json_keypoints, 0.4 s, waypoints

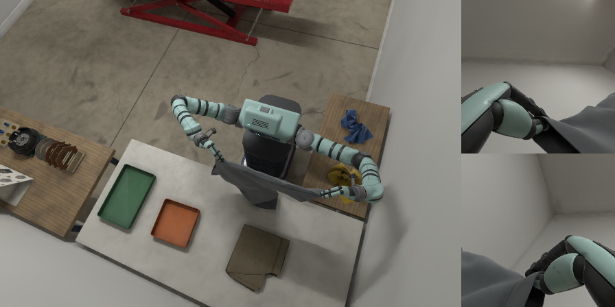R 487 -86 554, 46 83 -31, 18 25 95, 0, tips 13 34 105, 18 41 105, 3 38 105. L 488 348 554, 46 -83 -31, -18 26 -95, 0, tips 13 -37 104, 18 -42 105, 3 -36 104. Base. Camera 780 188 1580, -30 -22 -93, -37 92 -10
{"right": {"points": [431.3, -185.3, 591.2, 485.3, -88.3, 544.5, 488.9, -83.2, 563.5], "thumb": [12.9, 34.4, 104.5], "index": [18.1, 41.1, 105.2], "middle": [3.4, 37.7, 105.1]}, "left": {"points": [432.8, 447.5, 591.1, 485.9, 350.2, 544.0, 489.5, 345.0, 563.0], "thumb": [13.2, -37.2, 103.9], "index": [17.7, -42.0, 105.2], "middle": [3.3, -36.0, 104.1]}, "base": [0.0, 0.0, 0.000]}

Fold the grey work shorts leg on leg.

{"right": {"points": [427.1, -217.8, 549.4, 478.8, -119.3, 503.3, 481.7, -113.9, 522.3], "thumb": [17.3, 68.3, 84.2], "index": [14.9, 18.6, 91.4], "middle": [4.7, 26.3, 97.5]}, "left": {"points": [429.6, 416.5, 550.1, 482.7, 318.1, 505.4, 485.4, 312.9, 524.6], "thumb": [17.9, -68.4, 84.3], "index": [15.4, -20.4, 92.3], "middle": [5.2, -26.6, 98.0]}}
